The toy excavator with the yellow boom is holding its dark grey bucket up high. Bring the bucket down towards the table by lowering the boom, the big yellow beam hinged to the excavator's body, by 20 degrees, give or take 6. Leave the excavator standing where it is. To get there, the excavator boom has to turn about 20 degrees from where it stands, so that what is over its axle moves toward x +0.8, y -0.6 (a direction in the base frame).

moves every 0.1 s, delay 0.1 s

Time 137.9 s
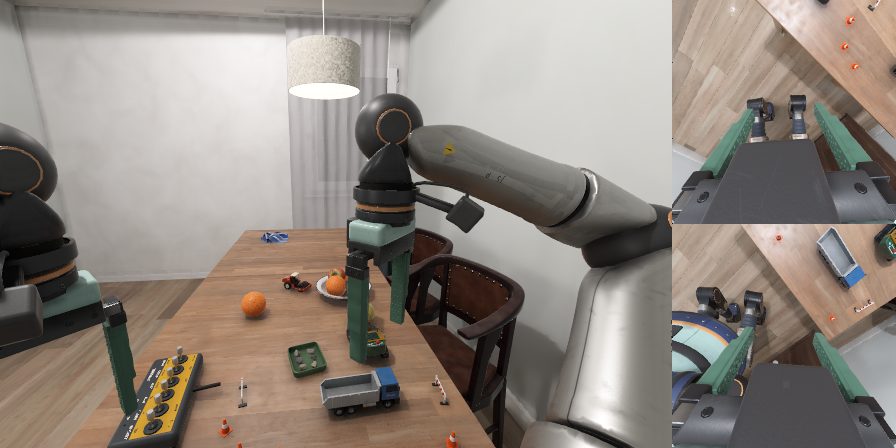C513 R512550323500600498564502577080e577522317 L442563298502600500565499576080e419527234

hold
R499500501
R499501504501502500500
R498503508502504500500
R497504513502505501500
R495506518503507501500e499499500
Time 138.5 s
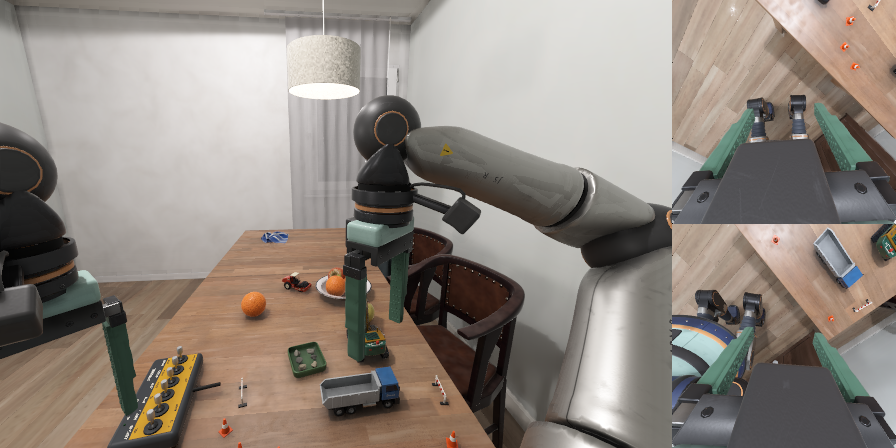C513 R511551325500600500566500575080e577522317 L442563298502600500565499576080e419527234

R494507523504509501500e499493495
R492508527504511501500e497492496
R491509531505512502500e494494500
R490511534506513502500
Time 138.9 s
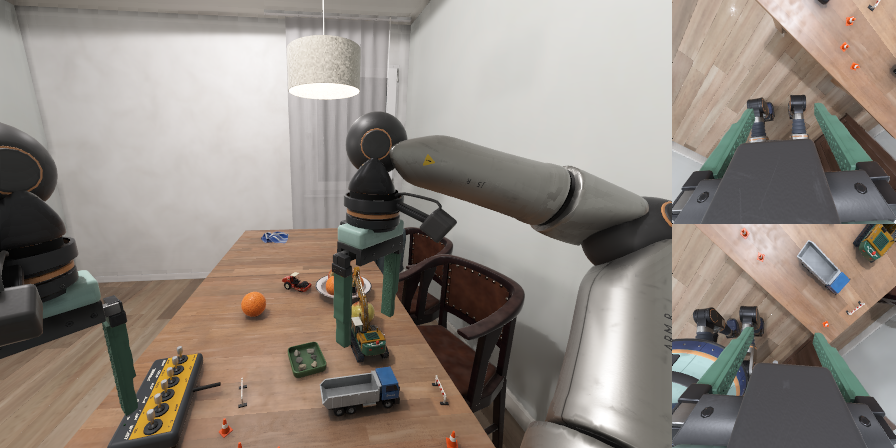C513 R509554334499600504576498565080e576520317 L442563298502600500565499576080e419527234

R490510536507514502500
R491509538507516502500
R491509541507516502500
R491511543507516502500
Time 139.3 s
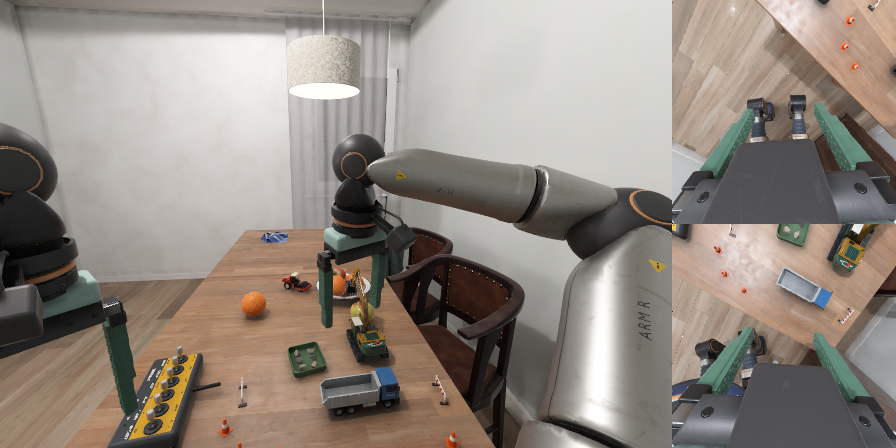C513 R505558350498599514588495547080e572518318 L442563298502600500565499576080e419527234

R492513543507517502500
R492514542508518502500
R491513542508518502500e481499511
R490511542508517502500
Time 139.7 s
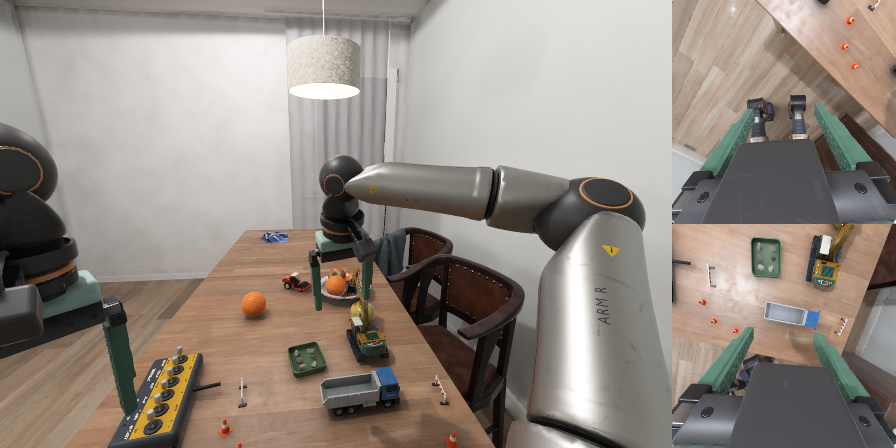C513 R502564368501597524597494523080e564515322 L442563298502600500565499576080e419527234

R491511542508516502500
R491511541507516502500
R491511537507516503500
R491511535507515503500
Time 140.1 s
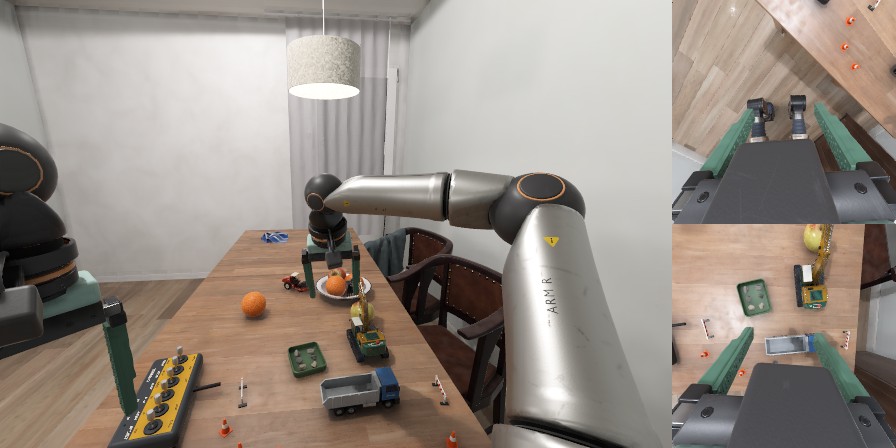C513 R498569386506594533600495497080e554515327 L442563298502600500565499576080e419527234

R491510533506513502500
R492509531506512501500
R493508528505511501500e478510510
R494506523505509502500e483511510
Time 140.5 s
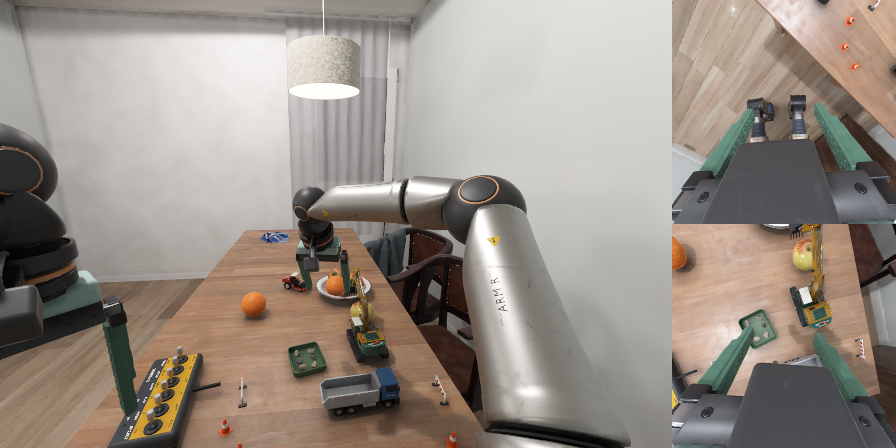C513 R495573400511591540597498476080e542516331 L442563298502600500565499576080e419527234

R496506519504508501500e487512509
R497504514503506501500e490510507
R498503510
R498502505501501500500
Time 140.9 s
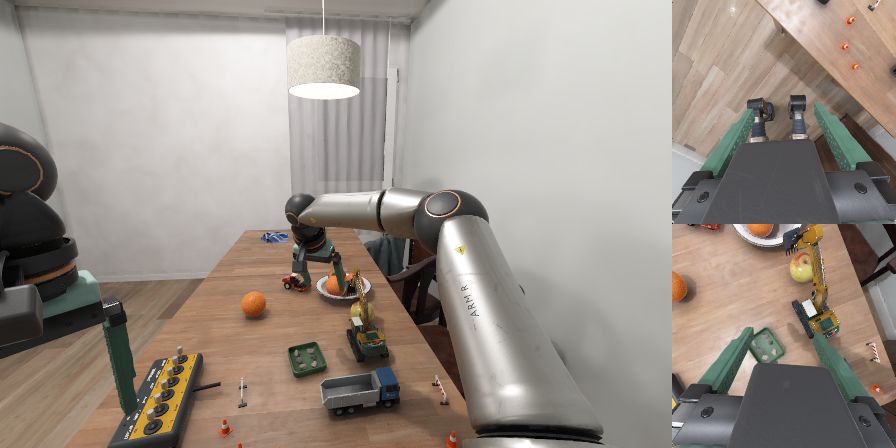C513 R493576408515589543594501465080e535521335 L442563298502600500565499576080e419527234

R499501502501501500500
hold
hold
R500499500500500500468
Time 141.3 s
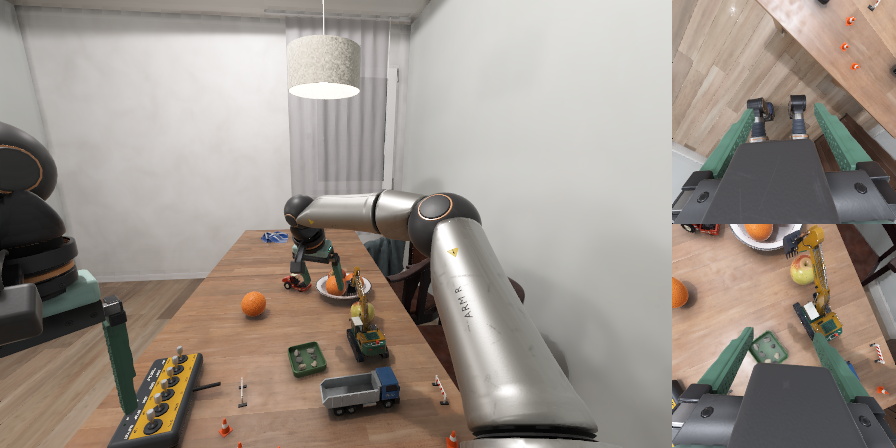C513 R492576410515589543593502463080e534521335 L442563298502600500565499576080e419527234

R502500500500499500500
R504501501501498500500
R508502503503496500500
R510503504505495500500
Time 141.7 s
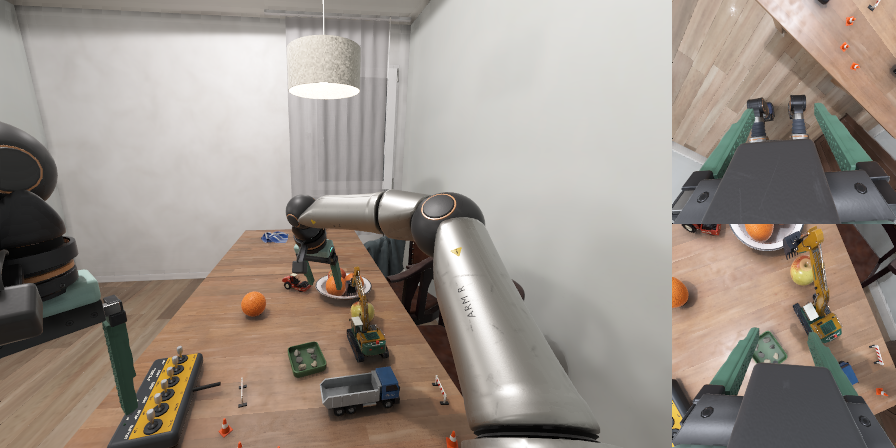C513 R493576410515588544593502465060e535521335 L442563298502600500565499576080e419527234

R512504505506493499500
R514504506507492499500
R516504506508491500500
R517504506508490500500
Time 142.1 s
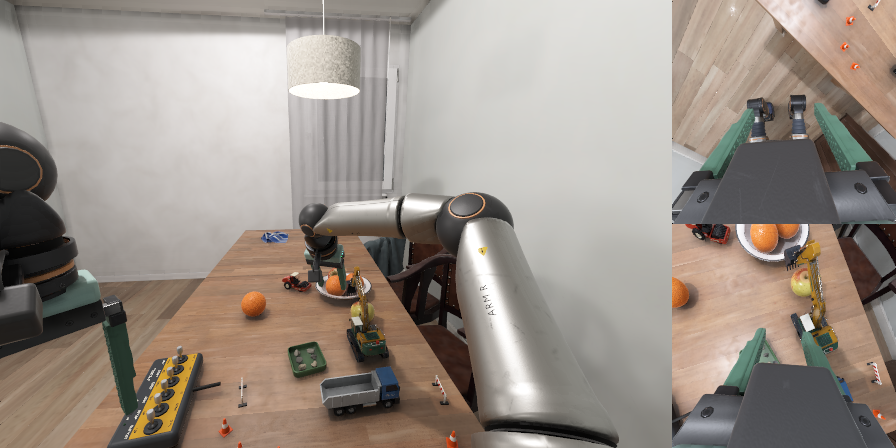C513 R498578412511584553597504474048e544521334 L442563298502600500565499576080e419527234

R518505507508489499500
R519505507509489499500
R520505506509489499500
R520505505509489499500
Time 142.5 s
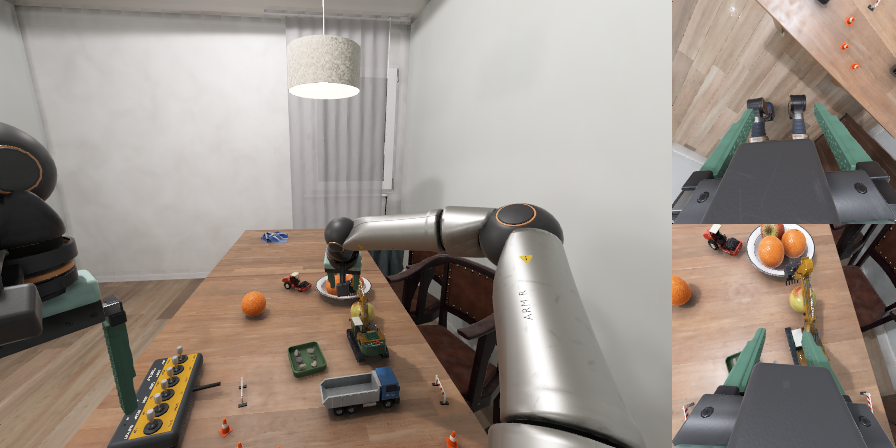C513 R506580414502576564599505490048e559525332 L442563298502600500565499576080e419527234

R518505506509490499500
R517506506509490499500
R515506505508491499500
R514505505507492500500
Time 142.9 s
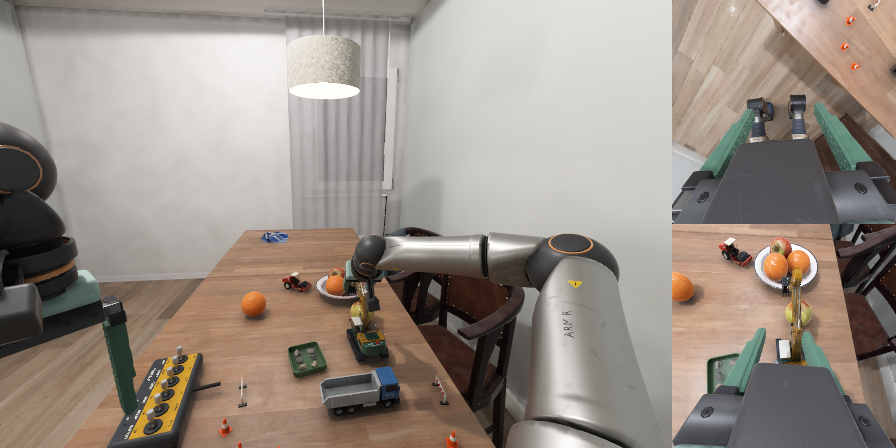C513 R515582417492567574600504508048e574535329 L442563298502600500565499576080e419527234

R513503504506493500500
R512503503505494499500
R509503502503496499500
R506503501502498500500
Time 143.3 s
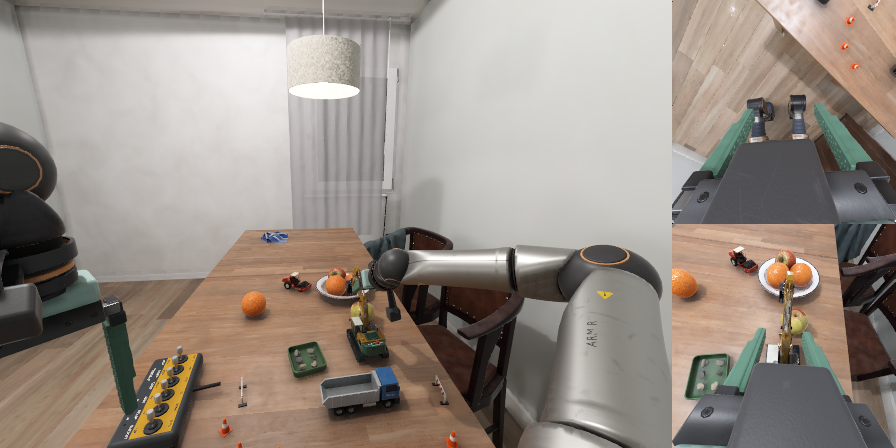C513 R520584418483560578598502519048e580536324 L442563298502600500565499576080e419527234

hold
hold
hold
R499502502
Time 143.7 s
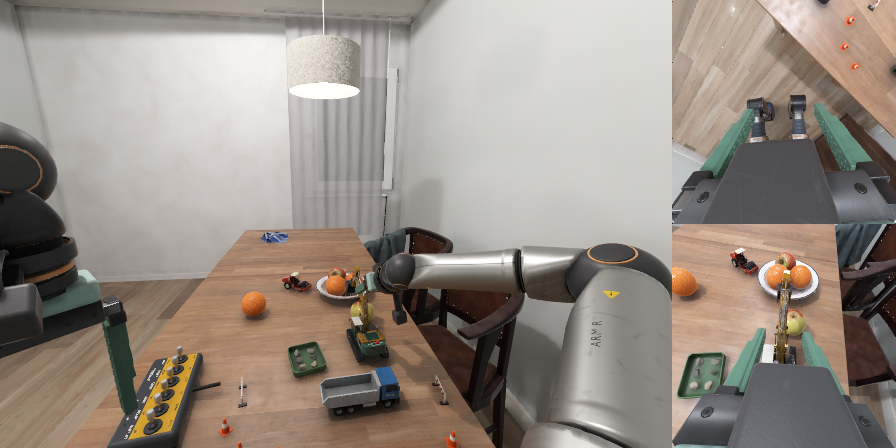C513 R522585418482558579598502521048e581535323 L442563298502600500565499576080e419527234

R499503505
R498506508
R497507510e498515509
R496509512
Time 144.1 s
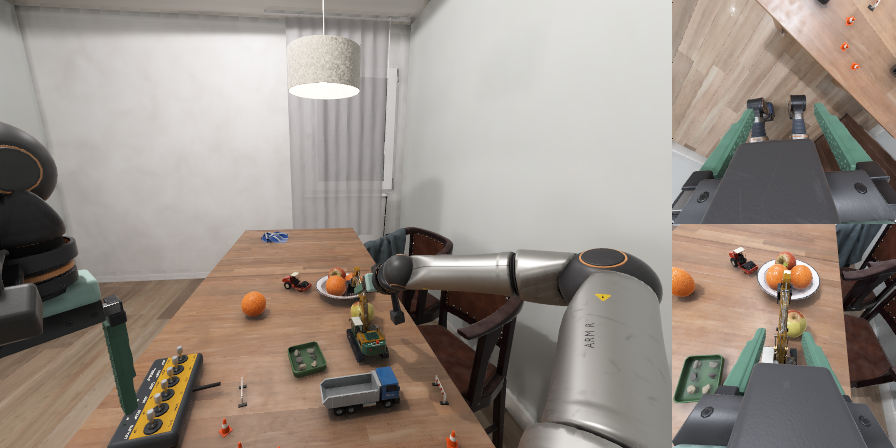C513 R521587421482558579598502521048e580537325 L442563298502600500565499576080e419527234

R496510515
R496512516
R496511516
R496511516501500500500
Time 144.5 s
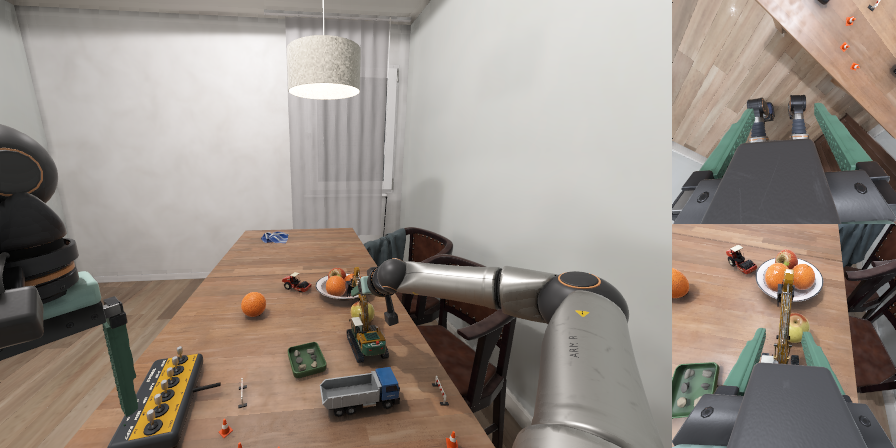C513 R519592427482559579598502521048e578547329 L442563298502600500565499576080e419527234

R496510515
R498509513
R498509511e490544504
R498507508e490532503
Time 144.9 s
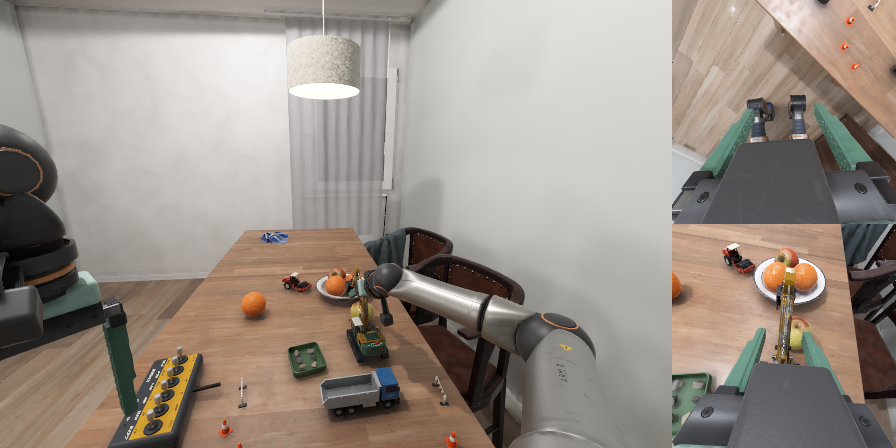C513 R518596433482558579598502521048e576564333 L442563298502600500565499576080e419527234

R499506505e493517502
Re498503501
hold
hold
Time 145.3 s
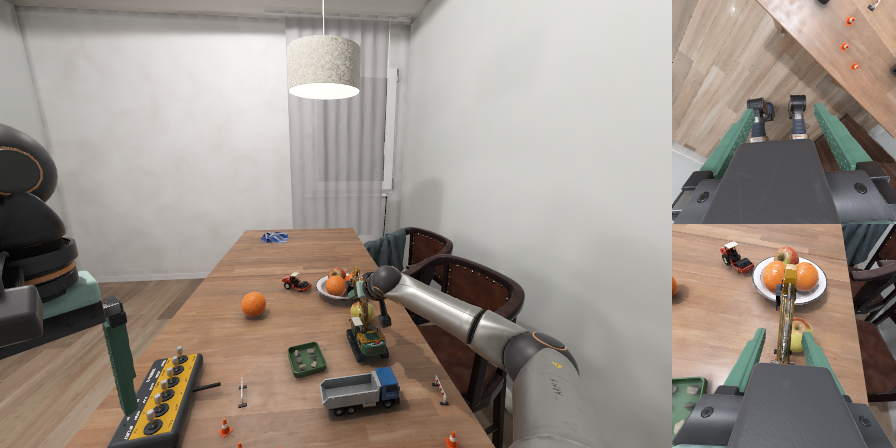C513 R518598435482558579598502521048e573573334 L442563298502600500565499576080e419527234

hold
R500500500500500500460
R500500500500500500460
R500500501500500500460
R500500501500500500466
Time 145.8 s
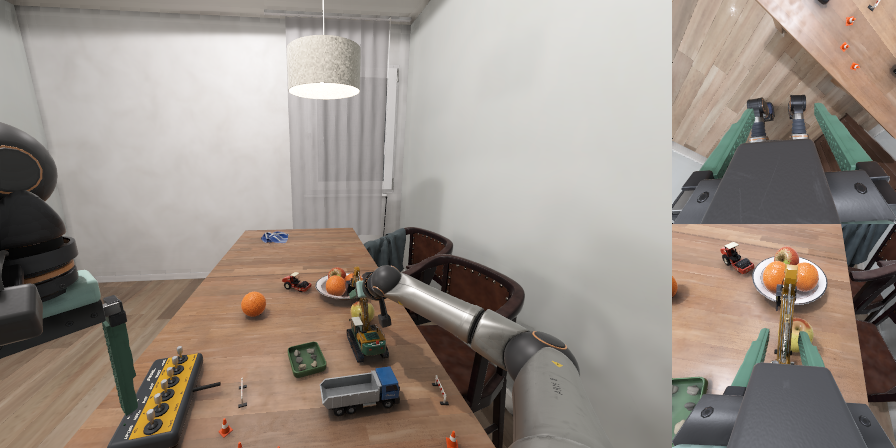C513 R518598435482558579598502521034e573573334 L442563298502600500565499576080e419527234

hold
hold
hold
hold
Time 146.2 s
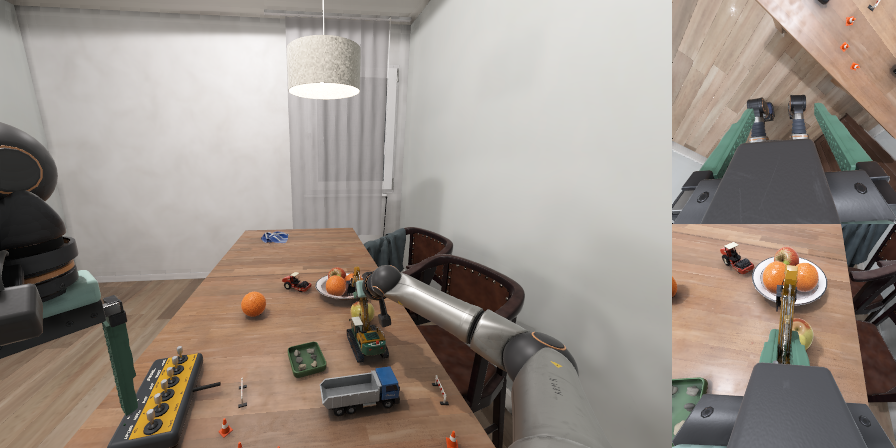C513 R518598435482558579598502521013e573573334 L442563298502600500565499576080e419527234

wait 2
R500501500499500499500
R500502501498500499500
R500502502497500499500
R499503502497500499500
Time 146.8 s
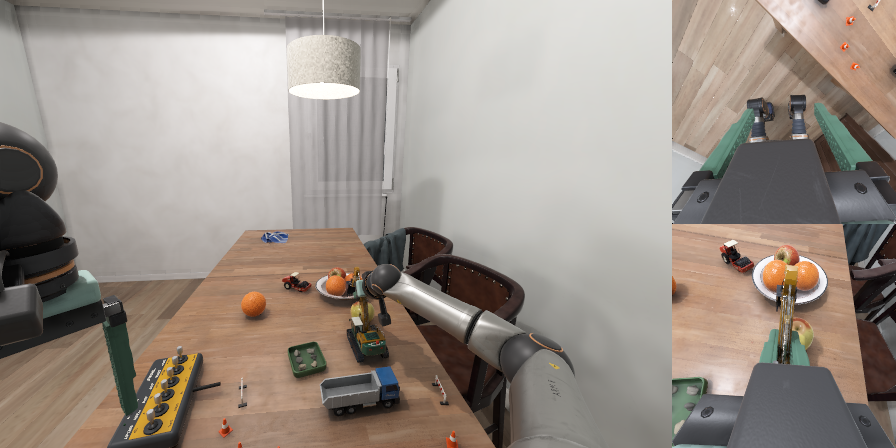C513 R518598436482560578598502521013e572574334 L442563298502600500565499576080e419527234

R499503502497500499500
R499503502497500499500
R499503502497500499500
R499503502497501499500
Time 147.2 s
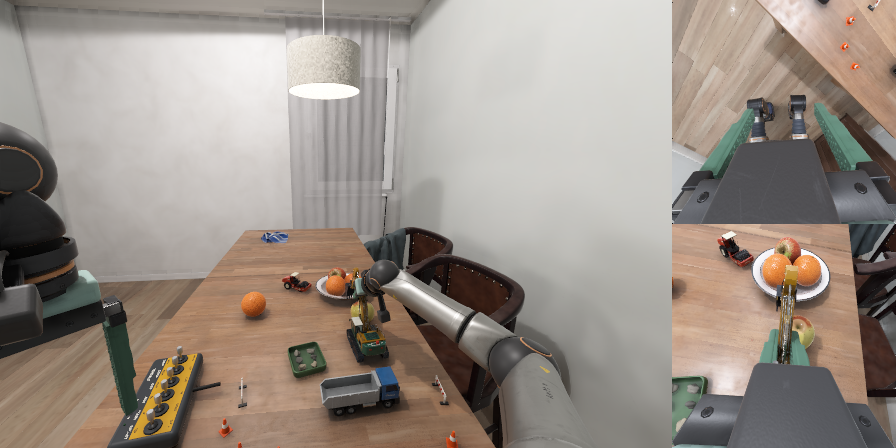C513 R517599437482564575598502521013e569576336 L442563298502600500565499576080e419527234

R499502502
R499502502498500500500
R499501501499500500500
hold
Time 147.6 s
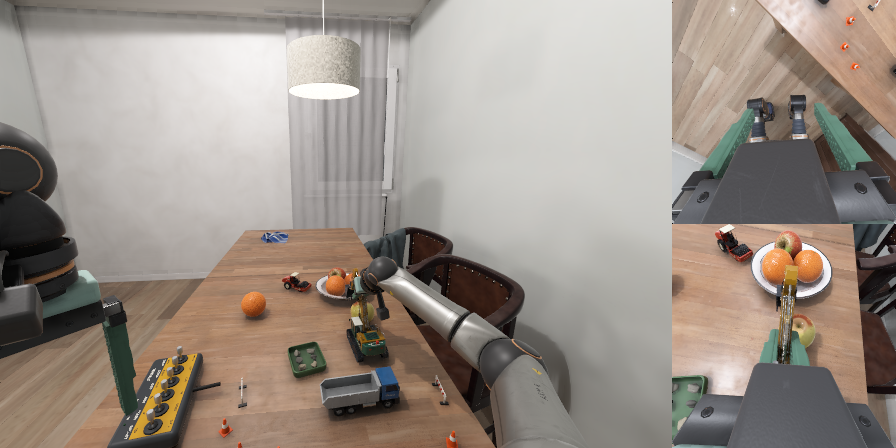C513 R517600437483567573598502521013e566578337 L442563298502600500565499576080e419527234

hold
hold
R499501501500500500500
R499501502499499500500
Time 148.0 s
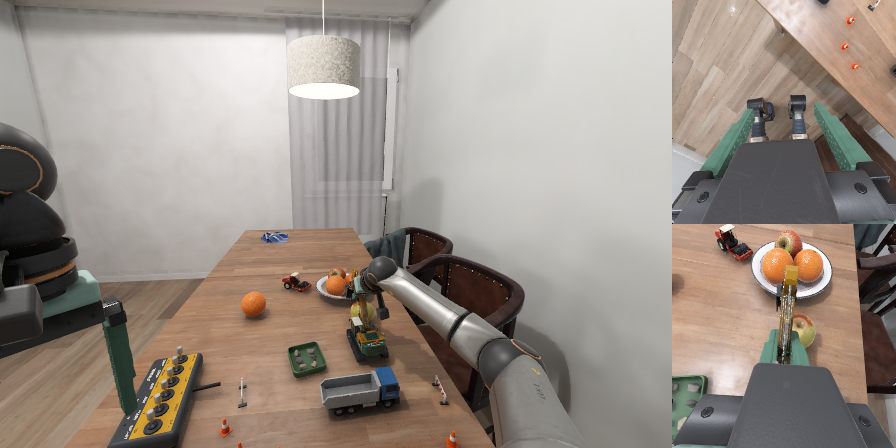C513 R517600437483567573598502521013e565578337 L442563298502600500565499576080e419527234

R498501502499499500500
R498501502499498499500
R498502501498498499500
R499503501497498499500
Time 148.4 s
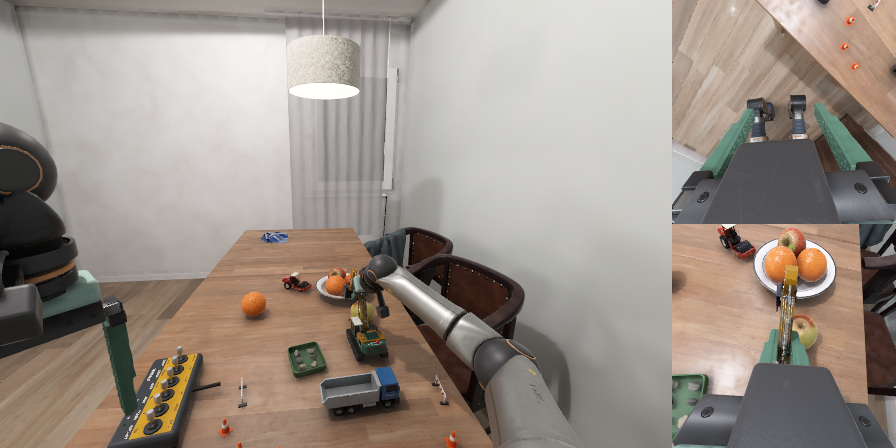C513 R516600438482568571597502524013e564578338 L442563298502600500565499576080e419527234

R499503501497498499500
R499503501497498499500
R499503501497498499500
R499503501497498499500
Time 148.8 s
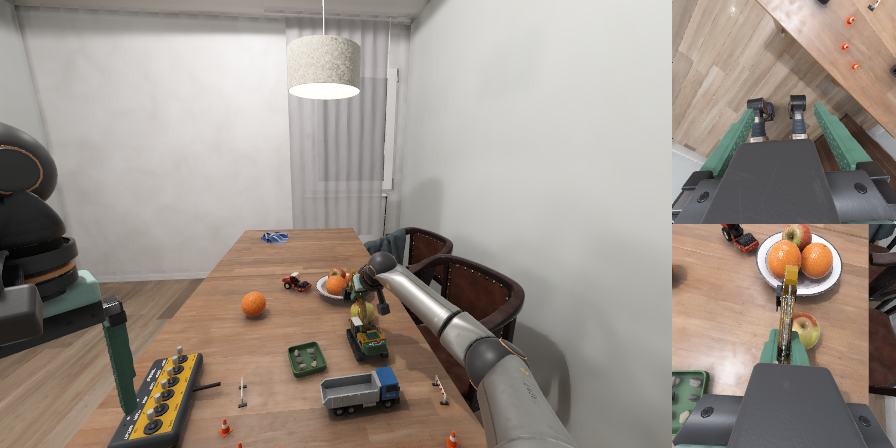C513 R516601439480572567596502526013e561579339 L442563298502600500565499576080e419527234

R498503501497498499500
R498503502497498499500
R499503502497499499500
R500503503497500499500
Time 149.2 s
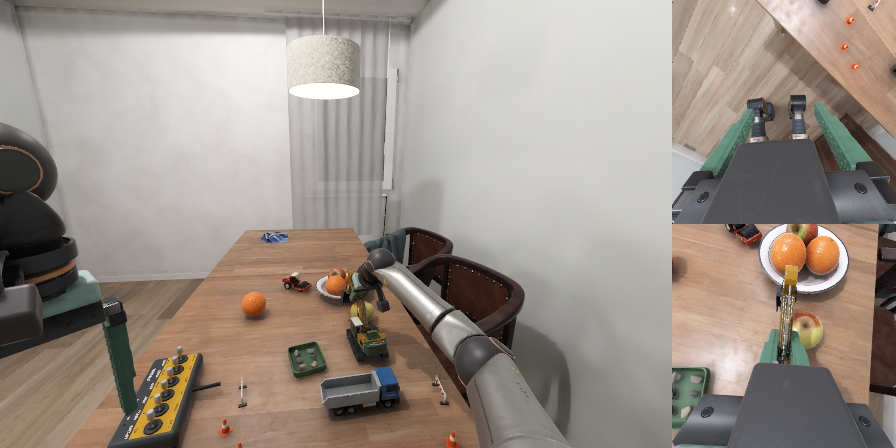C513 R515602439480575563596502529013e557579340 L442563298502600500565499576080e419527234

R500503503497500499500
R499503502497500499500
R499503502497500499500
R499503501497500499500
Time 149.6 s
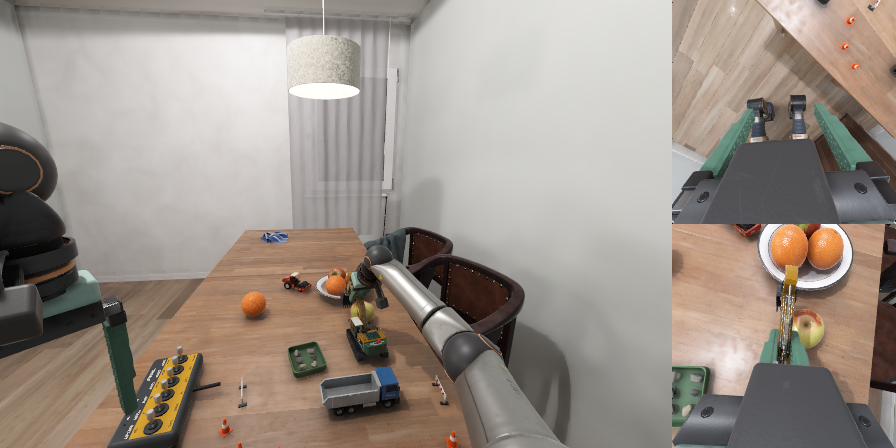C513 R515603440481578559596502529013e553578342 L442563298502600500565499576080e419527234

R499503501497500499500
R499503501498500499500
R499503501498500499500
R499502501498500499500e497493502
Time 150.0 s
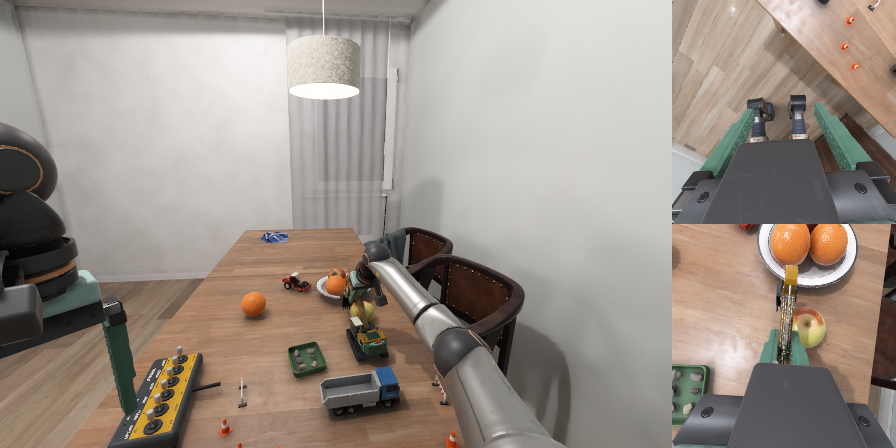C513 R514604441482581556596502529013e549577343 L442563298502600500565499576080e419527234

R499502501e500492502
hold
R500501500
hold
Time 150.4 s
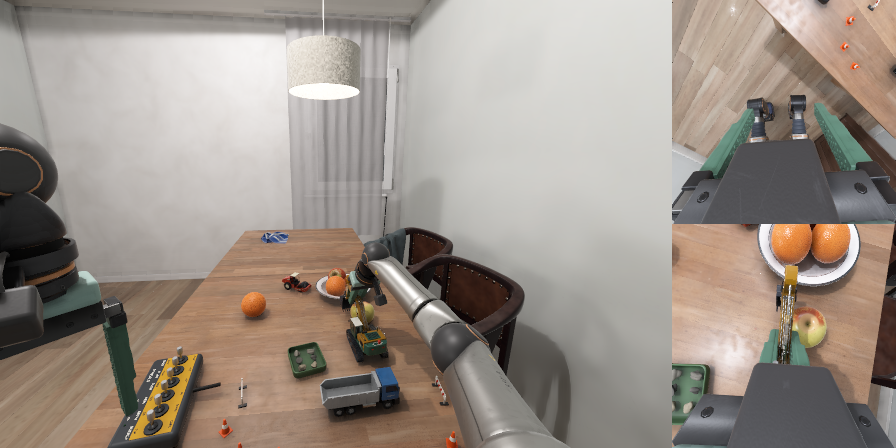C513 R514605441482582554596502529013e549575344 L442563298502600500565499576080e419527234

hold
hold
R500500501500500500540
R500500501500500500540
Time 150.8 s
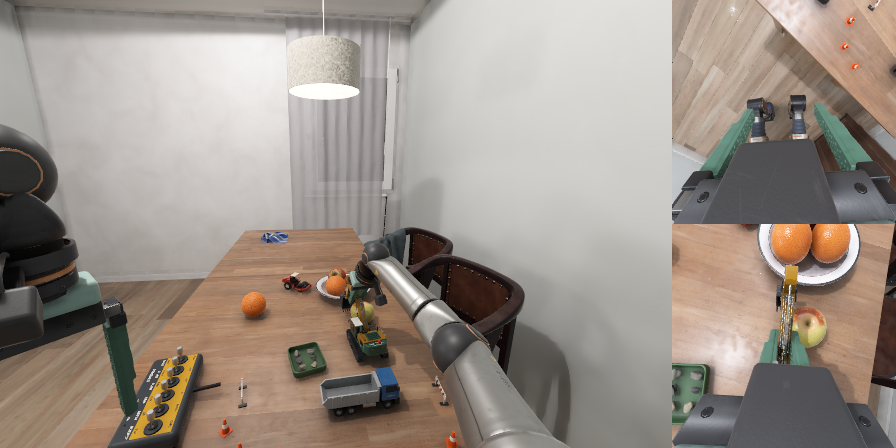C513 R514605441482582554596502529013e549575344 L442563298502600500565499576080e419527234

R500500500500501500540
R501500500500501500540
R501500500500500500540
R500500501500500500539
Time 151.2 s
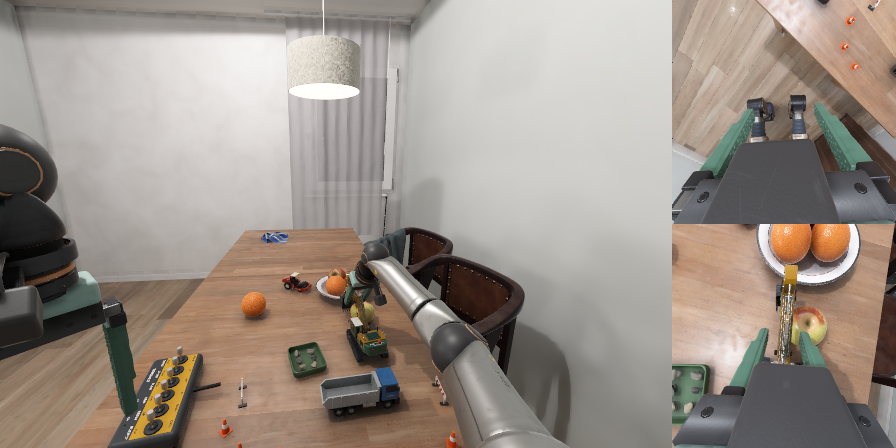C513 R514605441482582554596502529045e548575344 L442563298502600500565499576080e419527234

hold
hold
hold
hold
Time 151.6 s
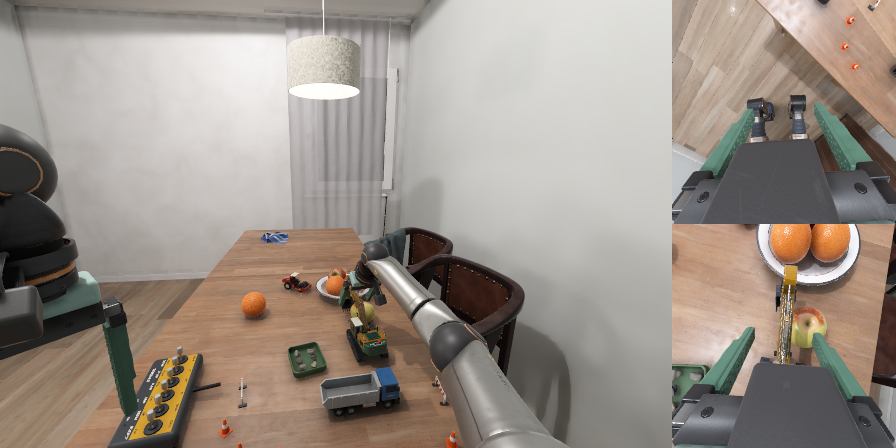C513 R514605441482582554596502529080e548575344 L442563298502600500565499576080e419527234

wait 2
R501497499
R501494497501500500500
R501490495
R502486493
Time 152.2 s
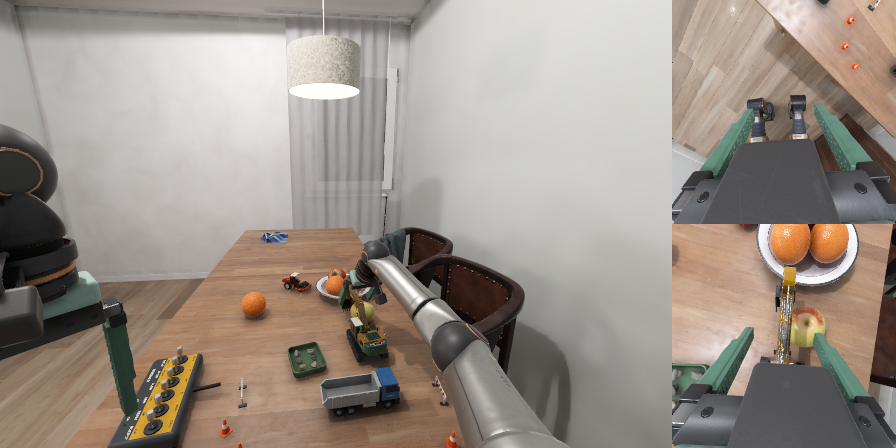C513 R515604441482582554596502529080e549575343 L442563298502600500565499576080e419527234

R504482490500501500500
R504480487501501500500
R505479486
R505479485501500501500
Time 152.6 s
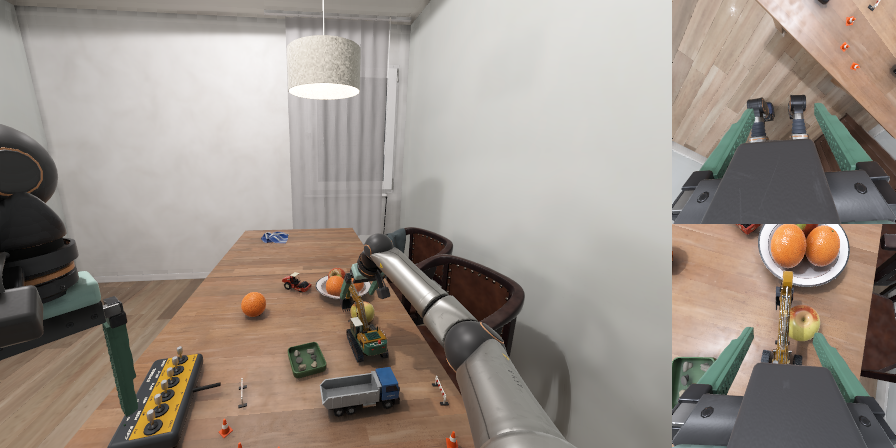C513 R516596436483581556596501528080e555573342 L442563298502600500565499576080e419527234

R504478487501501501500
R504478487
R503478487501501500500
R504478487
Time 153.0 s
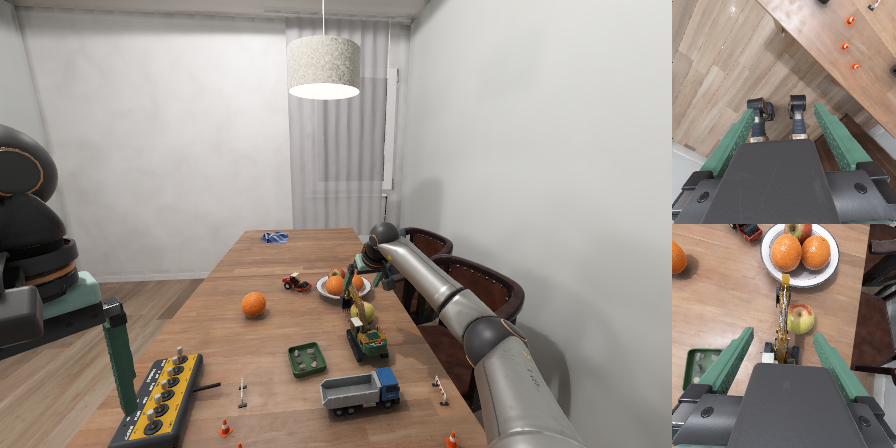C513 R518587430483581557596501527080e561570341 L442563298502600500565499576080e419527234

R503481488
R502485490501500501500
R501490494
R501493497
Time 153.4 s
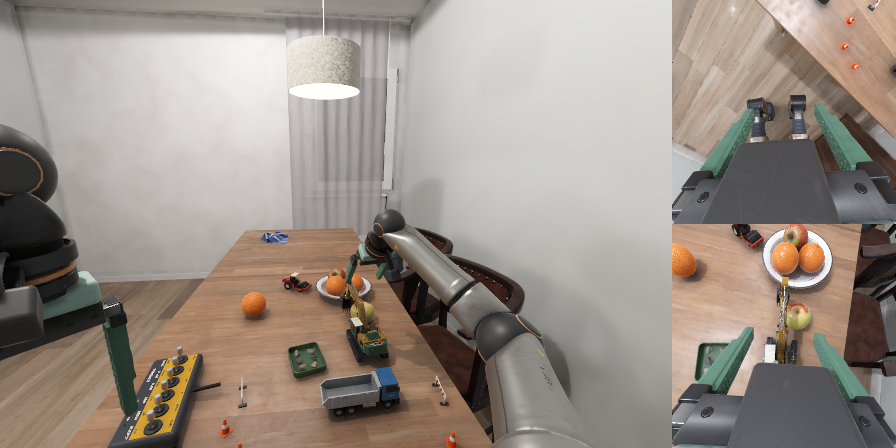C513 R519579425483579558597501526080e565567339 L442563298502600500565499576080e419527234

R500496499
hold
hold
hold
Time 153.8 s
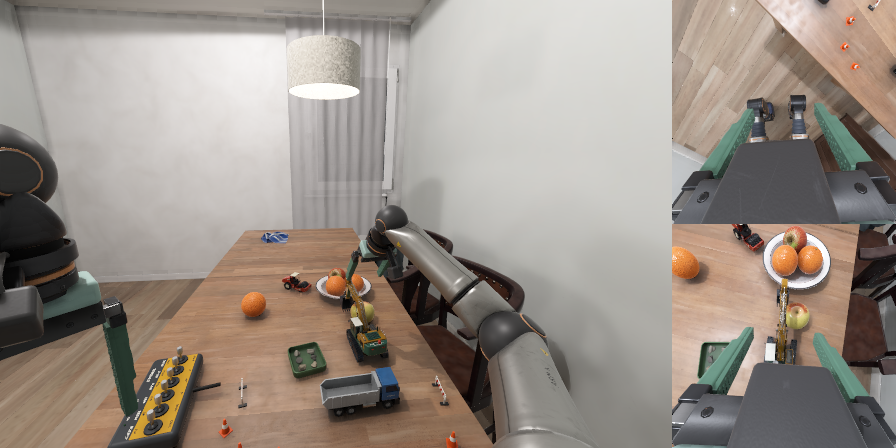C513 R519577424483579559597502526080e565567339 L442563298502600500565499576080e419527234

hold
hold
hold
hold
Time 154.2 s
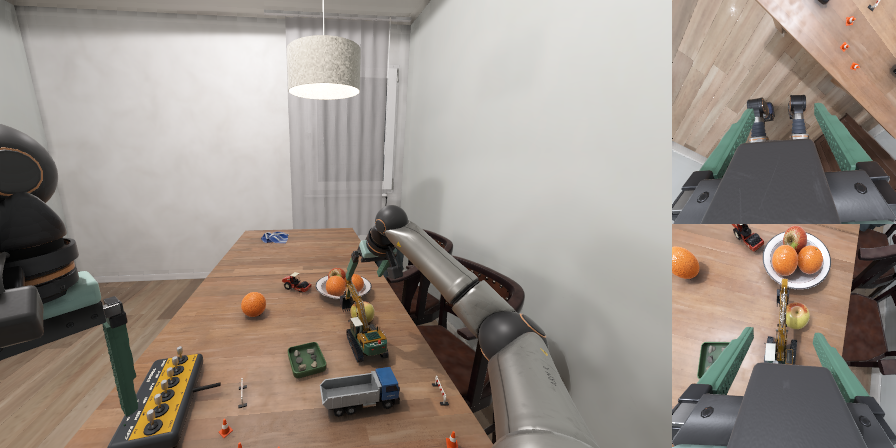C513 R519577424483579559597502526080e565567339 L442563298502600500565499576080e419527234

hold
hold
hold
hold
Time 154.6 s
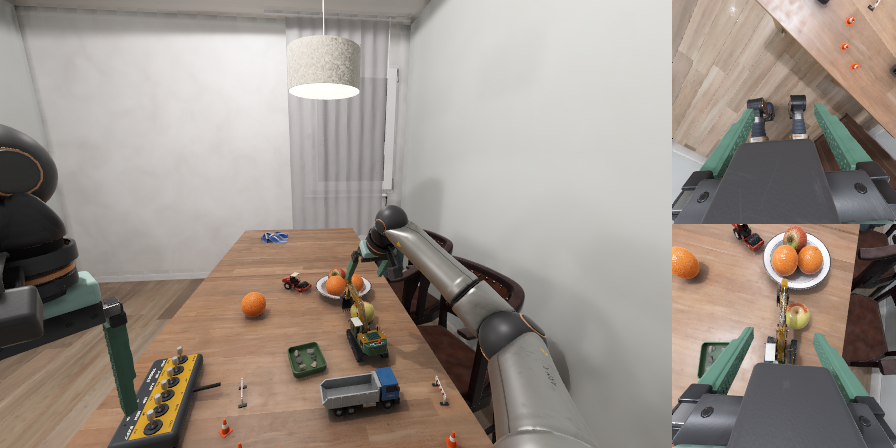C513 R519577424483579559597502526080e565567339 L442563298502600500565499576080e419527234

done
